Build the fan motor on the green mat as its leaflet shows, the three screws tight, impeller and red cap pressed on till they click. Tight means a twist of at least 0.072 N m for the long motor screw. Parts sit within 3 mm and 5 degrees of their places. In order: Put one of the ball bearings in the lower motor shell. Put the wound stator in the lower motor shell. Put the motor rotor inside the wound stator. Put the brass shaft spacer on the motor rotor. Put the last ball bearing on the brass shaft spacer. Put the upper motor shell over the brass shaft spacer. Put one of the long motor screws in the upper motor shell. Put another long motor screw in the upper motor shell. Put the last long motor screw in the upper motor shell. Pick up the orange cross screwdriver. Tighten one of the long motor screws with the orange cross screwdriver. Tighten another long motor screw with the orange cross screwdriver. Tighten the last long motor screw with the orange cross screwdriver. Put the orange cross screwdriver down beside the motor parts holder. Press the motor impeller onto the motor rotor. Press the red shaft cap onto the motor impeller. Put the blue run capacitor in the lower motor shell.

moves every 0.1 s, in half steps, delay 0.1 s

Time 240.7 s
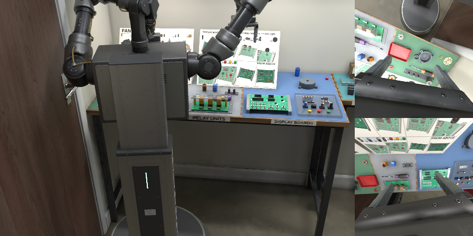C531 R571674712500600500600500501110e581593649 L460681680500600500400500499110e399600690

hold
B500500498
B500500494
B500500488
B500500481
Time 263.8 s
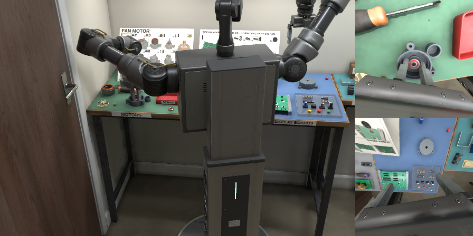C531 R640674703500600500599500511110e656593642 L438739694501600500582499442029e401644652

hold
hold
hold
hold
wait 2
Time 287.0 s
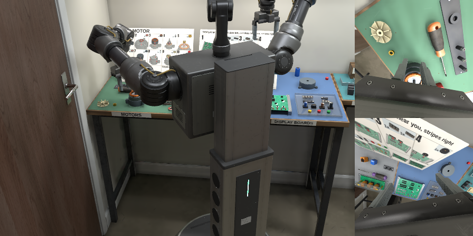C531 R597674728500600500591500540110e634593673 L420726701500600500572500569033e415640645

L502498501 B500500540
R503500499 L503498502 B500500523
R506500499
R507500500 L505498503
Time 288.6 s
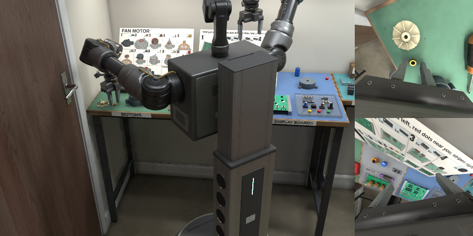C531 R583674733500600500587500549110e623593683 L411740690501600500566500575033e409648632

hold
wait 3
L500500500500500500478
hold
hold
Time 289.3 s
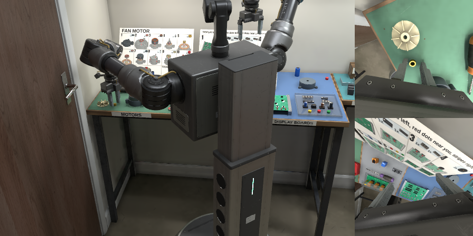C531 R583674733500600500587500549110e623593684 L411740690500600500566500575033e409649633

hold
hold
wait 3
L500484500
L504464500
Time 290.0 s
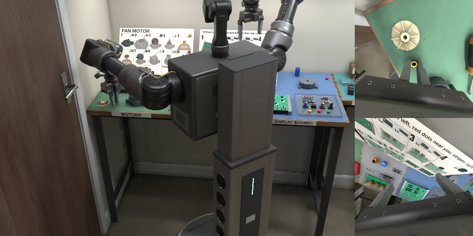C531 R583674733500600500587500549110e623593684 L411740690501600500566500575016e409649633

L524438503
L546422505499498502500
L565416509499496502500e529434506
L575420511500496500500e539430513
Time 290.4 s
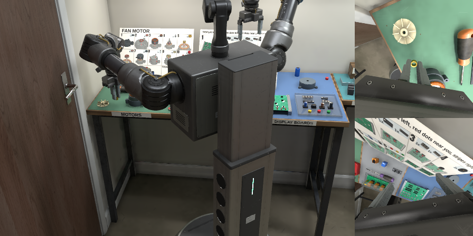C531 R583674733500600500587500549110e623593684 L415730691500600500566500576016e410643632

L577428512500496500500e545430511
L579432513e548438513
L574448510500496500500e543456515
L564470507
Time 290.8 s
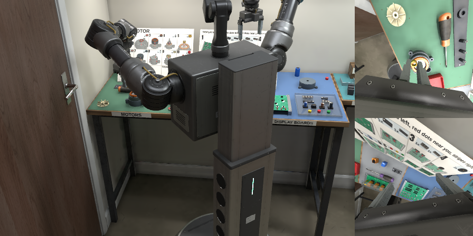C531 R583674733500600500587500549110e623593684 L430715693499600500563500577016e418629634

L537496504
L515510502
L502514501
L500512500
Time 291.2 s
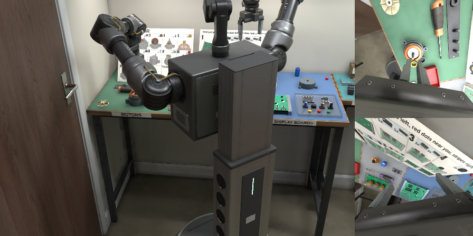C531 R583674733500600500587500549110e623593684 L439712694499600500563500578016e422627636

hold
L500502500
hold
hold
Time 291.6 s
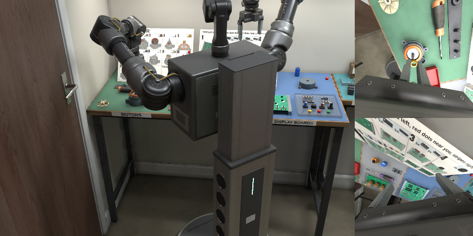C531 R583674733500600500587500549110e623593684 L439714694500600500563500578016e422628637

hold
L494506499
L492512497
L492520497
L497524498
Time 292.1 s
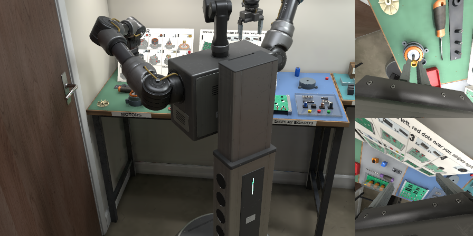C531 R583674733500600500587500549110e623593684 L438715694500600500563500578016e422629637

L498526499
L500526500
L500524500
L500526500
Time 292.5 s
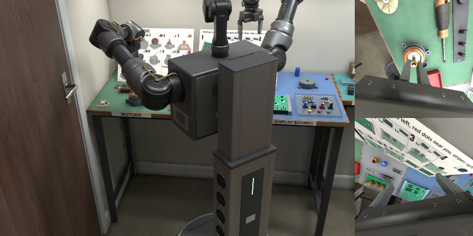C531 R583674733500600500587500549110e623593684 L437721694500600500563500578016e421632637

L500528500
L501528503
L501520503
L502514501
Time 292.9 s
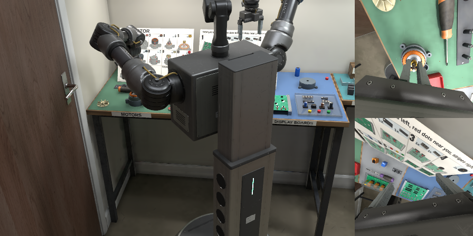C531 R583674733500600500587500549110e623593684 L437726694500600500563500578016e420635638

L500506500
hold
hold
hold
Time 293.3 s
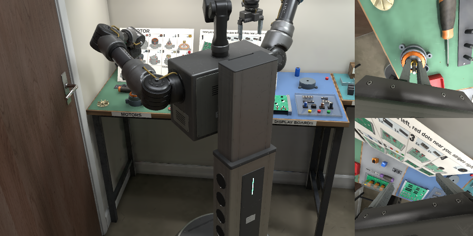C531 R583674733500600500587500549110e623593684 L437727695500600500563500578016e420637639

L500500500500500500515
L500500500500500500510
hold
hold
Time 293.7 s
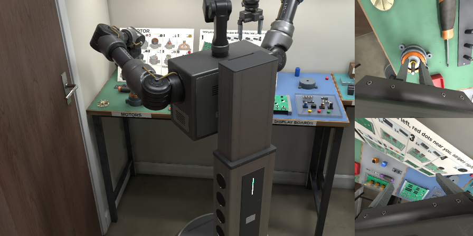C531 R583674733500600500587500549110e623593684 L437727695500600500563500578026e420637639

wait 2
L498484499500500500520
L498468499
L500446500
L507438497
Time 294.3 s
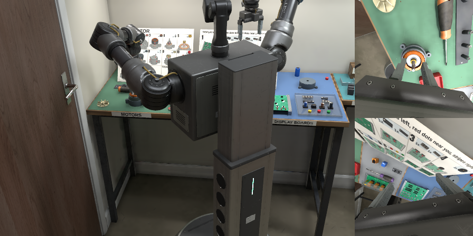C531 R583674733500600500587500549110e623593684 L437723695500600500563500578046e420635638

L530442486500504500500
L559462473500510500500e511466493
L582494462500514500500e512482500
L595520457500514500500e514502511
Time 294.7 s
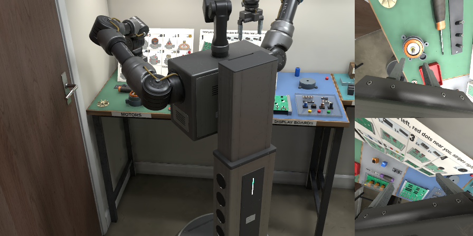C531 R583674733500600500587500549110e623593684 L445714691499600501566500575046e421628636

L598538455498514499500e516516519
L597540457498516499500e523518524
L600538456498516499500e530518528
L599540453498516499500e535522531
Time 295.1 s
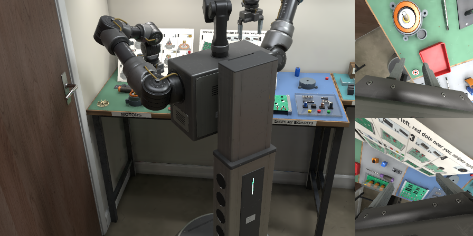C531 R583674733500600500587500549110e623593684 L464720683499600500573500568046e425629639

L594544455500516500500
L583550457500514500500
L552544473
L523536489499504497500
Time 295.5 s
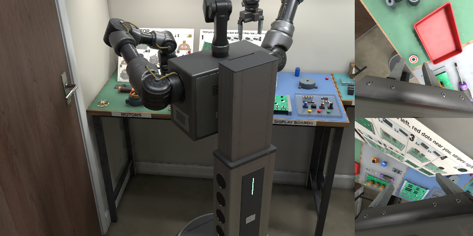C531 R583674733500600500587500549110e623593684 L481729674499600500579501561046e432634645

L502520497
L498510499
hold
hold
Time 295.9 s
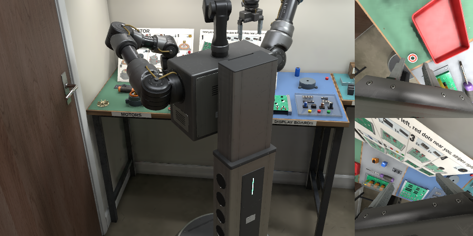C531 R583674733500600500587500549110e623593684 L483733673500600500580500560046e434638647

L500500500
hold
hold
hold
L497516498
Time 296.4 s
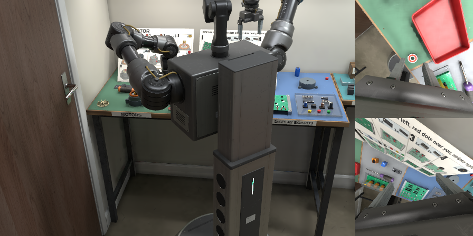C531 R583674733500600500587500549110e623593684 L483733673500600500580500560046e434638647

L495532497
L495538497
L496530500
L498518499
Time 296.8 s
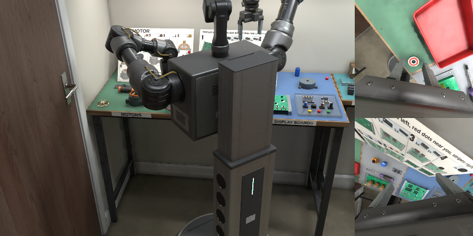C531 R583674733500600500587500549110e623593684 L482739673500600500580500560046e433642648

L500510500
hold
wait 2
L498500499500498500476
hold
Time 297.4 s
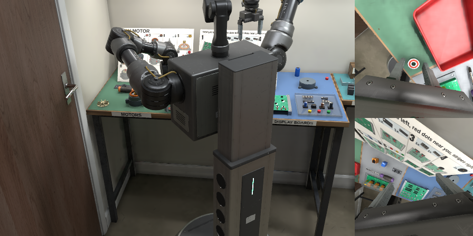C531 R583674733500600500587500549110e623593684 L482741673500600500580500560046e433644648

hold
hold
hold
hold
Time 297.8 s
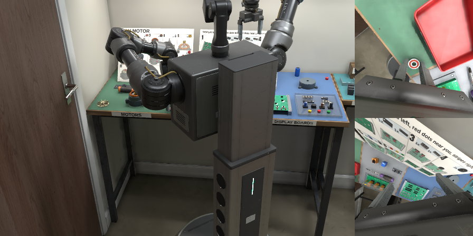C531 R583674733500600500587500549110e623593684 L482741673500600500580500561029e433644648

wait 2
L499480502
L494460506
L469440516
L444432526e472444469
L419432537
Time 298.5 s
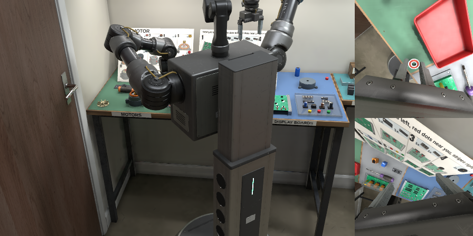C531 R583674733500600500587500549110e623593684 L480734674500600500580500560029e431639647

L408442542500502500500
L402446545
L402446545
L401444547
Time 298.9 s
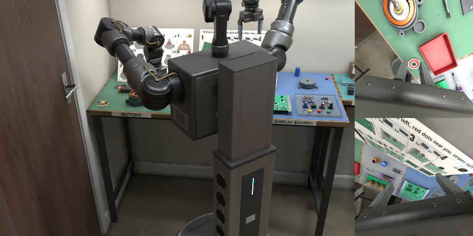C531 R583674733500600500587500549110e623593684 L462722682501600500580500560029e424630639

L403446546
L410460543
L423476537
L453500523
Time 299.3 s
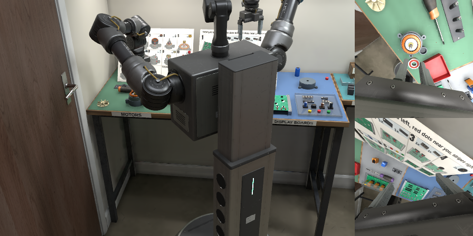C531 R583674733500600500587500549110e623593684 L443712691501600500580500560029e422625635

L480512509501500503500
L499516502
L503512499
L501508498
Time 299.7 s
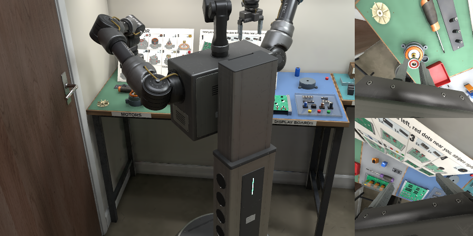C531 R583674733500600500587500549110e623593684 L437713694500600500580500560029e422627636

L501506498
hold
hold
hold
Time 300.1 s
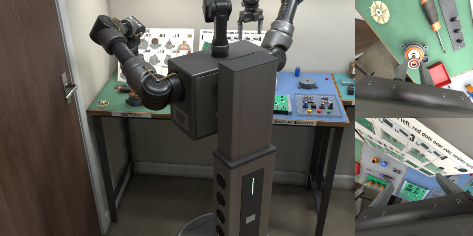C531 R583674733500600500587500549110e623593684 L437714694500600500580500560029e422628637

L501506498
L503514499
L503522499
L502524501
L501528498
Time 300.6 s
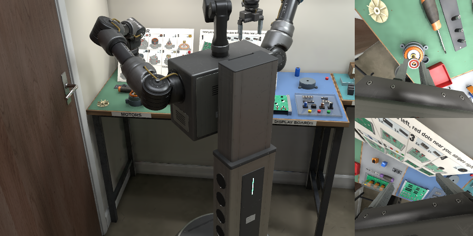C531 R583674733500600500587500549110e623593684 L438717694500600500580500560029e422629637

L501530498
L498530499
L499526502e500514504
L500522500e501508503
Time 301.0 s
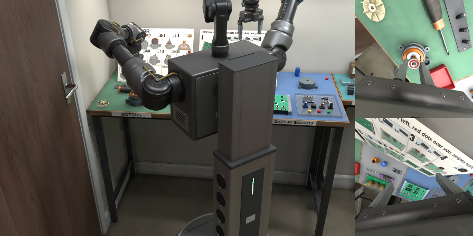C531 R583674733500600500587500549110e623593684 L438722694499600500580501560029e421633638

L500514500
hold
hold
hold
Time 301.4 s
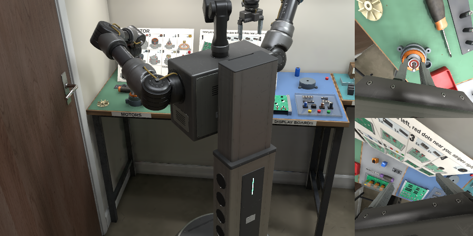C531 R583674733500600500587500549110e623593683 L438726694499600500580500560029e421634639

L500500500500500500515
L500500500500500500510
hold
hold
hold
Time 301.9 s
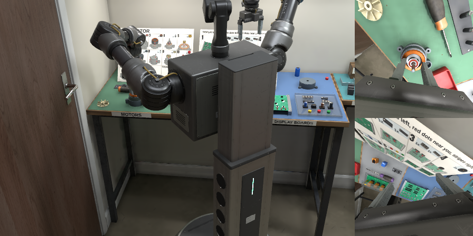C531 R583674733500600500587500549110e623593683 L438726694499600500580500560039e421634639

hold
R525514497500500500490 L501484498
R553532495 L501464498
R583552490 L502440497
R600560487 L504426490
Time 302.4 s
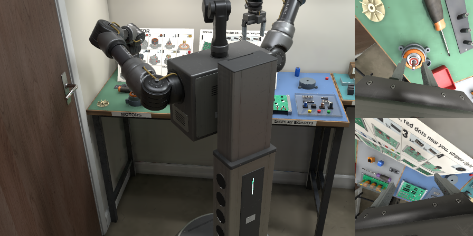C531 R589678732500600500587500549100e627595683 L438722694500600500580500560039e421632638

R607566484 L496414472
R605566482 L488408448
R602566483e570546475 L481410427e470424427
R601564485e556534471 L480418415e472420417
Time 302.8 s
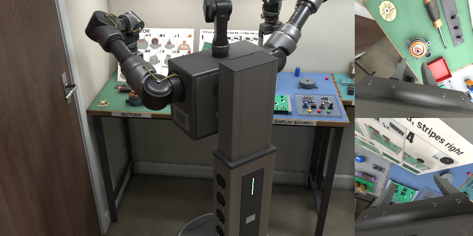C531 R610691730499600500587501549100e643605680 L437705687499600500580500560039e419622631

R601562485e551536470 L480422407e470430408
R603562486e554544470 L479422405e467440405
R601562485 L480422407e481436401
R601562485 L482422411498500499500e490438402
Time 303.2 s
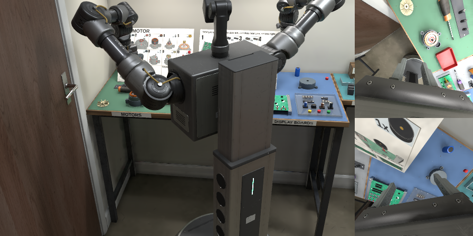C531 R630704727499600500587501549100e655613674 L432689670499600501580500560039e413608614

R605564482 L480422410e491448400
R604562484 L479424412e492458403
R600564487 L474426409e505452397
R589564489 L475432412e510456400
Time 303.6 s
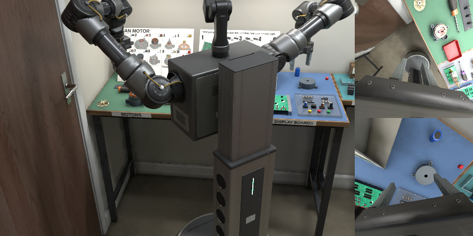C531 R650717723499600500587501549100e663622669 L429674652500600501580500560039e410597594

R561554493 L483462433
R528540496 L490498459
R506524501 L493516484
R498510503 L495514497498500499500
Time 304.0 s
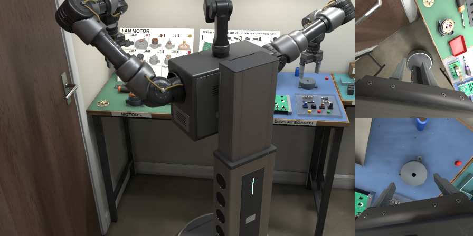C531 R660727722499600500587501549100e666627668 L426668640500600501580500560039e410593579

hold
R501500498 L501502498
hold
hold
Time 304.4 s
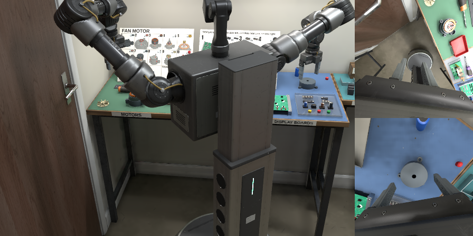C531 R660728722500600500587500549100e666628668 L425669640500600500580500560039e409593579

hold
hold
R499512502
R498524503
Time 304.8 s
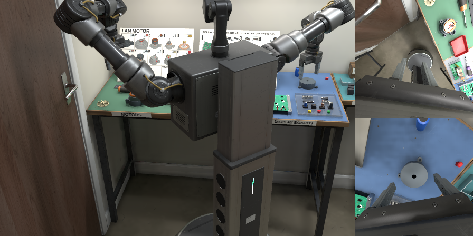C531 R660728722500600500587500549100e666628668 L425669640500600500580500560039e409593579

R498538503
R501542503
R501538503
R499528502
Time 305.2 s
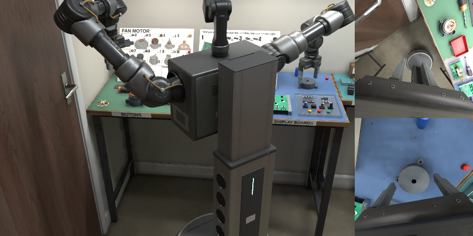C531 R660735723500600500587500549100e667632670 L425669640500600500580500560039e409593579

R500518500
R500512500
R500508500
hold
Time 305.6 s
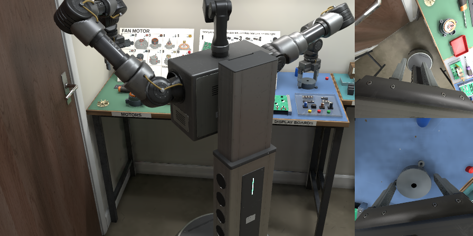C531 R660739723500600500587500549100e667635671 L425669640500600500580500560039e409593579

R500500500
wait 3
R500500500500500500470
hold
hold
